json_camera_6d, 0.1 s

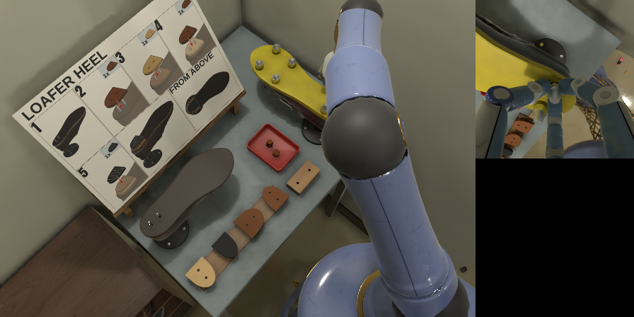R 221 -141 980, 5 40 92, 74 60 -30, 12, tips 0 -14 146, 12 6 146, -12 7 146. Base. Camera 1008, -5 -40 -92
{"arm": {"position": [0.221, -0.141, 0.980], "rotation": [0.672, -0.691, 0.264, 0.739, 0.605, -0.297], "gripper": 0.012, "thumb": [0.000, -0.014, 0.146], "index": [0.012, 0.006, 0.146], "middle": [-0.012, 0.007, 0.146]}, "base": [0.000, 0.000, 0.000]}

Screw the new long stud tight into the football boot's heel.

{"arm": {"position": [0.221, -0.140, 0.980], "rotation": [0.669, -0.694, 0.266, 0.742, 0.601, -0.298], "gripper": 0.000, "thumb": [0.000, -0.007, 0.143], "index": [0.004, 0.004, 0.142], "middle": [-0.004, 0.001, 0.142]}, "base": [0.000, 0.000, 0.000]}
